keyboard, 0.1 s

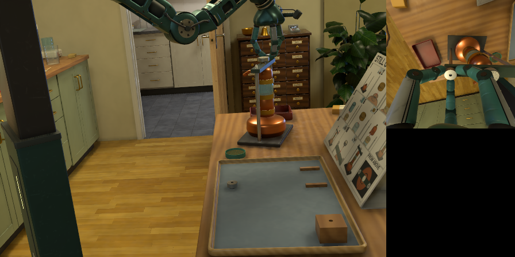R 231 226 1447, 0 100 0, -79 0 -61, 25, tips 0 -21 152, 18 10 152, -18 11 152. Base. Camera 484, -3 30 95, 100 9 0

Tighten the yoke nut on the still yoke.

> z10
